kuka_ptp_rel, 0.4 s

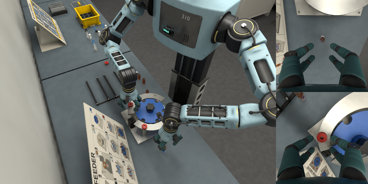R joints 34 28 -68 109 -138 96 123, 355 -65 948, 0 -1 -100, -58 81 -1, 42, tips 18 -29 131, 19 29 131, -19 29 131, -19 -29 131. L joints 64 56 -93 113 65 -73 43, 390 209 964, 0 0 -100, -95 31 0, 40, tips 19 28 131, 19 -29 131, -19 -28 131, -19 28 131. Torso joints 877. Base. Camera 742 396 1753, -46 -47 -76, -70 71 -2

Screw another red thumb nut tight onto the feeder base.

R: PTP_REL {A1 2.53, A2 0.65, A3 -3.29, A4 0.63, A5 1.70, A6 -1.33, A7 -13.39}
R: GRIP(41.6)
L: GRIP(40.3)
